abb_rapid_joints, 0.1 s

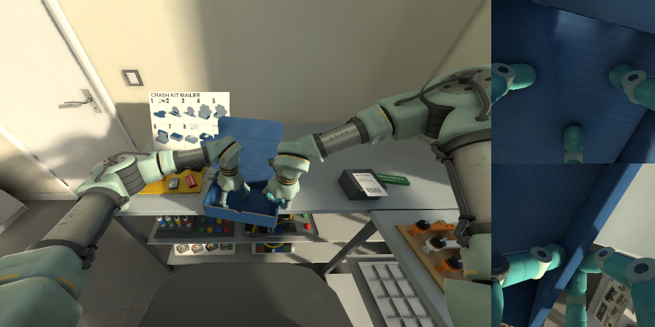R joints 112 25 -127 119 -115 68 -5, 454 -117 921, 18 -1 -98, -18 -98 -2, 9, tips 0 -16 144, 7 8 144, -8 8 144. L joints 76 19 -86 90 -137 109 69, 505 53 868, -1 0 -100, 84 55 -1, 70, tips 0 43 147, 38 -22 147, -37 -21 147. Torso joints 371. Base. Head 0 42. Camera 106 0 1412, 74 0 -67, 0 -100 0
T_ROB_R: MoveAbsJ [111.6,24.5,-127.1,118.9,-115.1,67.5,-5.1], vmax, fine, tool0;
T_ROB_R: g_MoveTo 9.2;
T_ROB_R: Set_thumb [0.0,-16.0,143.8];
T_ROB_R: Set_index [7.1,7.8,143.8];
T_ROB_R: Set_middle [-7.9,7.9,143.9];
T_ROB_L: MoveAbsJ [76.5,19.1,-86.1,90.4,-137.3,108.6,69.4], vmax, fine, tool0;
T_ROB_L: g_MoveTo 69.8;
T_ROB_L: Set_thumb [0.0,42.6,146.9];
T_ROB_L: Set_index [37.8,-21.8,146.9];
T_ROB_L: Set_middle [-37.1,-20.8,146.8];
Set_torso [370.8];
Set_base [0.0,0.0,0.0];
Set_head [0.0,42.0];

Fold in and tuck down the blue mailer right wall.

T_ROB_R: MoveAbsJ [115.1,27.9,-125.7,120.8,-111.9,68.0,-8.5], vmax, fine, tool0;
T_ROB_R: g_MoveTo 25.9;
T_ROB_R: Set_thumb [0.0,-25.0,145.3];
T_ROB_R: Set_index [18.5,11.3,144.3];
T_ROB_R: Set_middle [-18.4,10.9,144.4];
T_ROB_L: MoveAbsJ [74.6,19.0,-86.6,90.4,-138.6,107.1,70.5], vmax, fine, tool0;
T_ROB_L: g_MoveTo 74.0;
T_ROB_L: Set_thumb [0.0,43.5,146.7];
T_ROB_L: Set_index [33.8,-26.9,148.9];
T_ROB_L: Set_middle [-39.6,-26.8,148.7];
Set_base [-0.1,0.0,0.0];
